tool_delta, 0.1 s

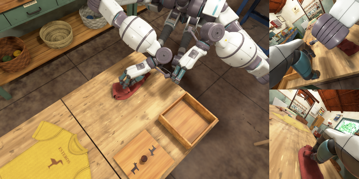R -18 806 488, -45 88 -16, -83 -47 -30, 0, tips 21 43 154, 27 64 155, 6 62 154. L 258 743 516, -11 98 -14, 61 17 77, 59, tips 21 -18 153, 30 -98 155, 5 -98 154. Camera 855, 3 87 50, 100 -4 0

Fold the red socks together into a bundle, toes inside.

R500499499t504530489i501479491m501492496 L500500500t500500500i500500500m500500500
